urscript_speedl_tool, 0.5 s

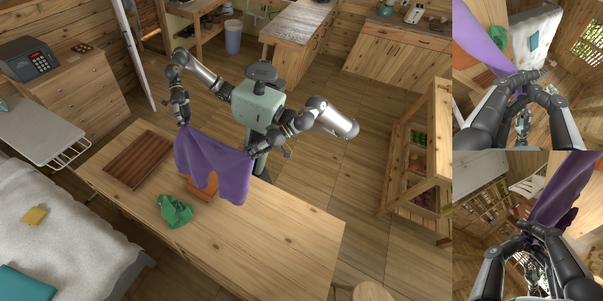R -177 689 673, 22 58 -78, 35 70 62, 0, tips 0 -4 143, 23 -9 142, 0 11 150, -23 -7 142. L 116 689 510, -78 58 -22, -35 -71 -62, 0, tips 0 -1 141, 23 10 141, 0 -14 151, -23 10 141. Base. Camera 1312, 2 80 60, 100 -2 0

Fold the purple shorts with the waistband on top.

speedl(in_tool([-0.003, 0.000, 0.002, 0.00, 0.01, 0.00]), a=5) # right
rq_move(255) # right
set_thumb([0.000, 0.000, 0.000]) # right
set_index([0.000, 0.000, 0.000]) # right
set_middle([0.000, 0.000, 0.000]) # right
set_ring([0.000, 0.000, 0.000]) # right
speedl(in_tool([0.003, 0.000, -0.001, 0.00, 0.00, 0.00]), a=5) # left
rq_move(255) # left
set_thumb([0.000, 0.000, 0.000]) # left
set_index([0.000, 0.000, 0.000]) # left
set_middle([0.000, 0.000, 0.000]) # left
set_ring([0.000, 0.000, 0.000]) # left
set_base([-0.050, 0.278, 0.068])
